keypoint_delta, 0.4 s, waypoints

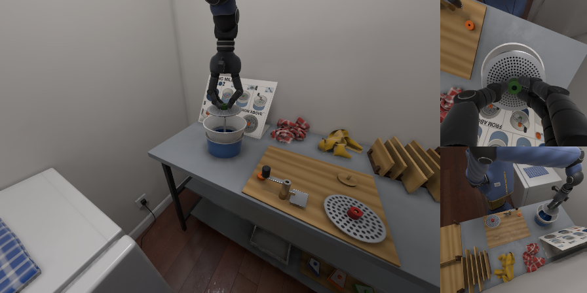R 18 200 588, 0 100 0, -97 0 26, 16, tips 0 -21 176, 15 17 178, -15 17 178. Base. Head 15 35. Camera 428, 0 58 82, 100 0 0

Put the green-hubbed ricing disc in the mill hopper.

R506521503481501502509500495t500518493i500483493m500485494 B500500500
